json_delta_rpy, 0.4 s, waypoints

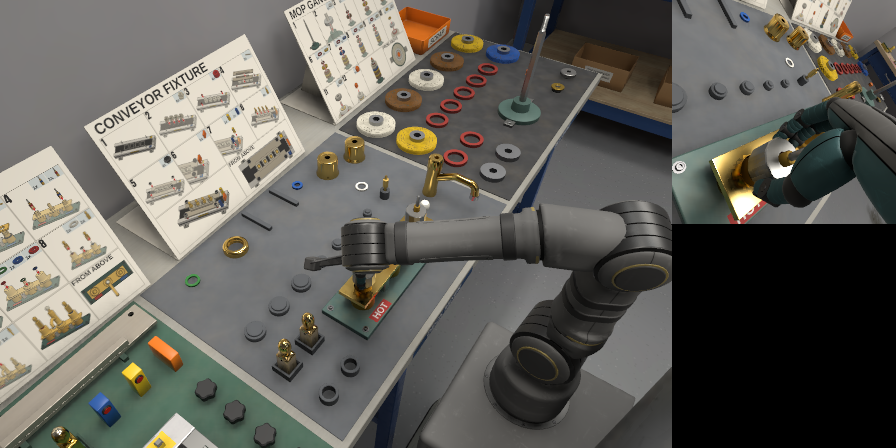R 369 74 93, 0 0 -100, 43 -90 -1, 37, tips 12 14 105, 20 64 105, 5 64 105. Base. Camera 85 541 779, 41 -56 -72, -81 -59 -1

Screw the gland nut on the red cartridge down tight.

{"arm": {"position": {"x": -1.1, "y": -0.2, "z": 1.5}, "rotation": {"roll": -0.1, "pitch": -0.1, "yaw": 57.7}, "grip": 0.52, "thumb": {"thumb_x": 0.3, "thumb_y": -2.1, "thumb_z": 0.0}, "index": {"index_x": 0.0, "index_y": 3.4, "index_z": 0.0}, "middle": {"middle_x": 0.0, "middle_y": 2.5, "middle_z": 0.0}}, "base": {"forward": 0.1, "left": 0.0, "turn_left": 0.0}}
